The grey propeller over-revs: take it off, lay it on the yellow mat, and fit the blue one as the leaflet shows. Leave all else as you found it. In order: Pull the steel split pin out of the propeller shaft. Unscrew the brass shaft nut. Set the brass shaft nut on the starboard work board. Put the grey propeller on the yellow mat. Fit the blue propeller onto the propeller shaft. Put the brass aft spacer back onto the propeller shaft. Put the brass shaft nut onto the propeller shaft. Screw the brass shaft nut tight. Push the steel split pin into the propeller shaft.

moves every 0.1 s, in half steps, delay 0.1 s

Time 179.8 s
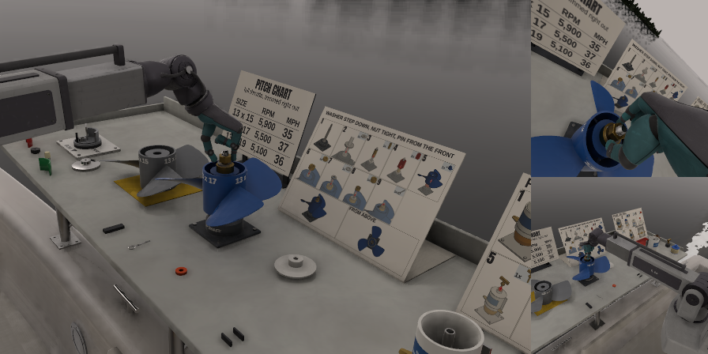C524 R480618546499600498590502544011t517526621i516572623m507532574r492528567l483530558e439568515

R504496501504388499500
R504498501504390501500t499498500m500501502r500500501l500501502
R504498499503390501500m500501503r500500503l500501504
R504498499503388501500t498498501i499501500m500501503l500501504
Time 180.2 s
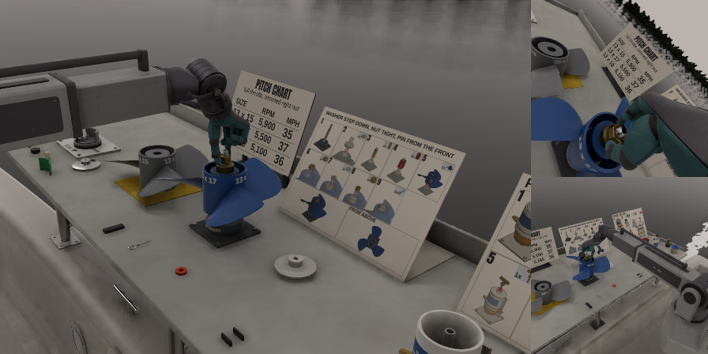C524 R481618546500600498529502596012t517524621i516571623m507532576r492528569l483530560e454568504

R503498501503390501500m499503506r500501503l500500506
R503498501503396501500t499500501i499500500m499504509r499503507l500502508
R503498501501436502500t500504500i500496500
R503500501501484502500t500506500i500495500
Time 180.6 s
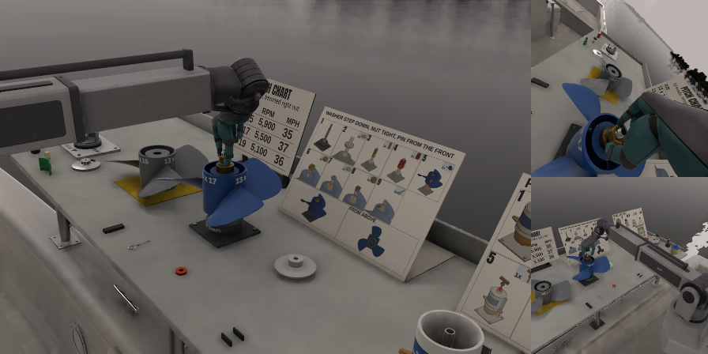C524 R481617546501600500455501589015t515523622i515572623m506535584r492530576l482532568e474568508

R502502499501542502500i500494500
R502502499500586500500t500505500i501494499l500500501
R500500500500606500500t500505498i501493499r500500499
R500500500499610498500t502515495i503482497m500499496r500499496l501499498
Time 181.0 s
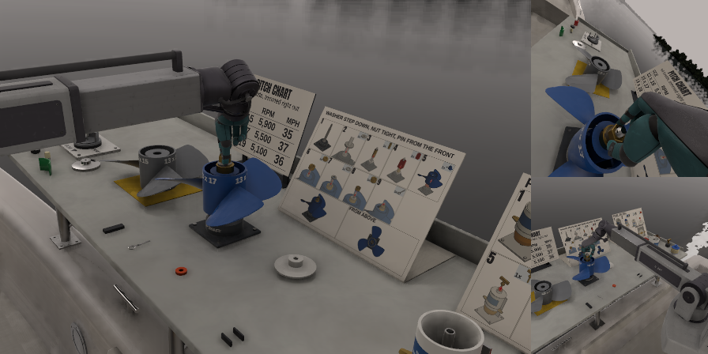C524 R481618545499600499492501600010t515528622i515568623m506536587r491531578l482532570e469568505

R502500499501610497500t504524490i504472492m500498496l501499496
R502500499501610496500t504524490i504470491m500498496r500499496l502499496
R500500500499610496500m500498496r500499496l502500496
R500500500499610496500m501498496r500499496l502500496
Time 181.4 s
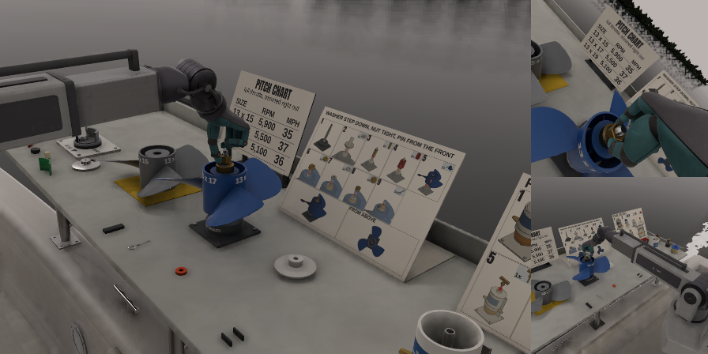C524 R481618545499600499568501574005t515530621i523566623m506534582r491530575l483531566e449568505

R501500502499610496500t506522491i494472490m501499496r500499496l501499496
R501500504499608496500t510523491m500499496r500499496l500499496
R503498501497610497500t513523491m500499496r500499496l500499496
R501498496497612499500t508523490i503473491m500499496r500499496
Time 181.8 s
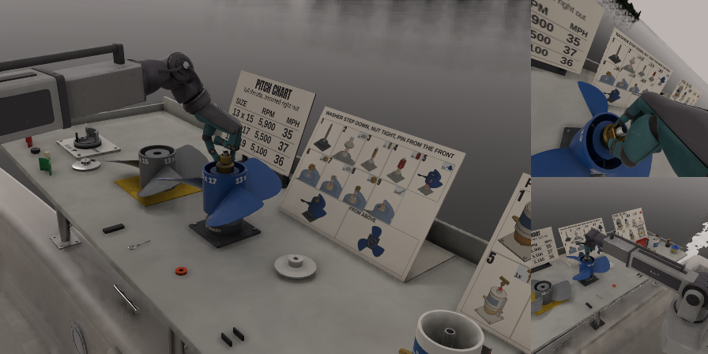C524 R481618546499600501600501502004t517531621i515566623m507533577r492529570l483530560e438569520

R499498498497610499500t501522491i504473492m500499496r500499496l500501498
R500498500497610499500t498522491i501472491m500500496r500500496
R501500504498610501500
R500500500498602501500t499517493i502479494
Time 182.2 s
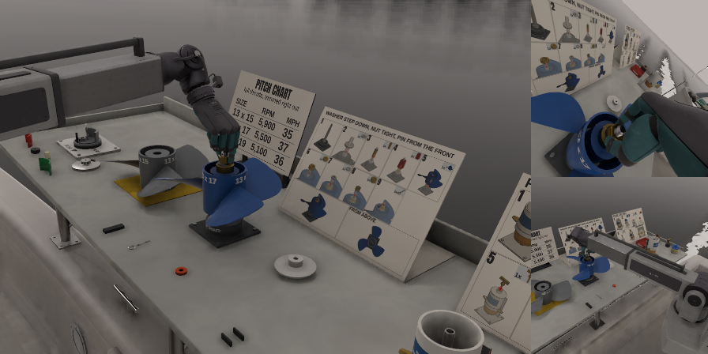C524 R481618545500600501569500428004t520530621i522565623m507532572r492528566l483531557e442569541

R503500501498564501500t504507498i490494498m500500501r500499500
R503498501496514501500t507500500i490503500r500500501
R499498498499456503500r500500501
R499500498501412502500t501500500i498501500
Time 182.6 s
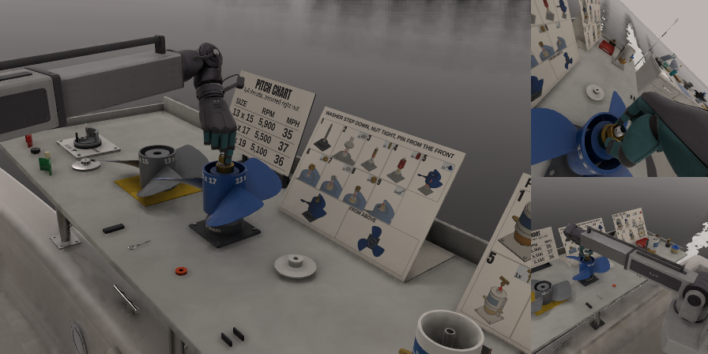C524 R481618546500600500542500409007t520528621i517568623m507532573r492528567l483531557e451569550

R499500498500392500500i499500500
R500500500500388500500t500497500i499502500
R501500502500388500500t498494500i500504500m500501503r500500503l500499504
R501500502502388499500t495494500i499504500m500502506r500500504l499500505
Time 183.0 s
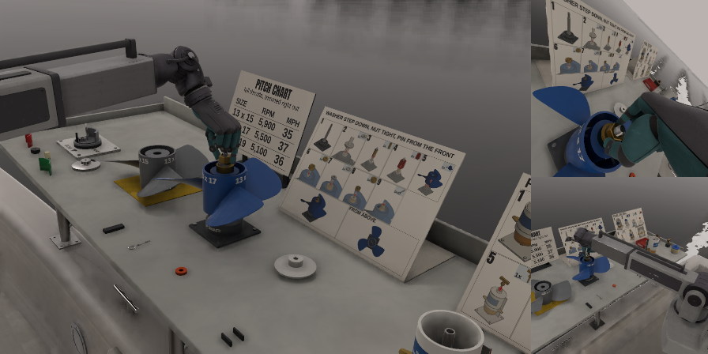C524 R481618545499600499594501465010t522526622i516571623m507532573r492528567l483531558e440569535

R500498500504388499500t495496500i499502499m500501505l499500508
R499498498504388499500t496499500m500500507r500503506l500501505
R502498499502390499500i500499500m500501506r500502505l501500505
R503498501502390499500m500501505r499502505l500500504
